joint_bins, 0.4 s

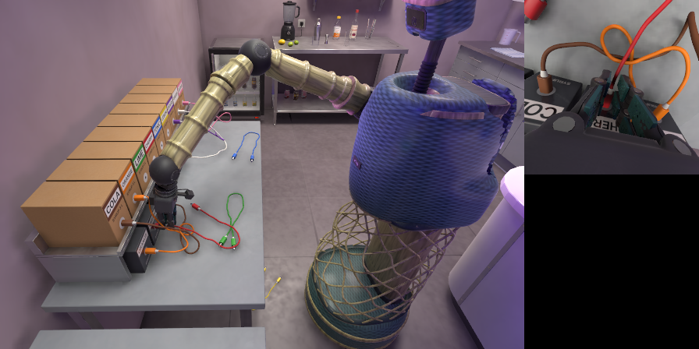R joints 117 1 41 74 -53 -54 60, 891 77 914, 16 -3 -99, 14 99 -1, 15. Torso joints 615. Base. Camera 675 780 1637, -12 -78 -61, -99 15 1

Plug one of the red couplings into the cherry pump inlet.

129 128 128 131 128 129 130 0 128 128 128 128
